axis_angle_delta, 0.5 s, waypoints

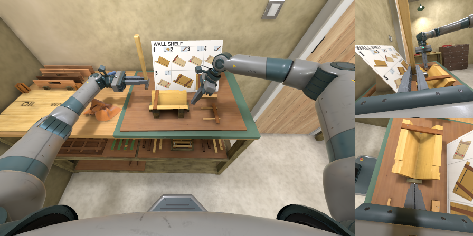R 657 -92 69, 0 39 -92, 100 1 1, 1. L 728 172 162, 4 -100 0, -100 -4 0, 15. Base. Head 0 52. Camera 133 0 597, 61 0 -79, 0 -100 0

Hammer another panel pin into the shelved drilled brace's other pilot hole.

right position: 0.5 3.7 9.3; rotation: 0.07 -0.03 -1.00 18.4; gripper: 0.2
left position: 0.0 0.0 0.1; rotation: -0.97 -0.12 0.20 0.1; gripper: 0.0
base: 0.0 0.0 0.0
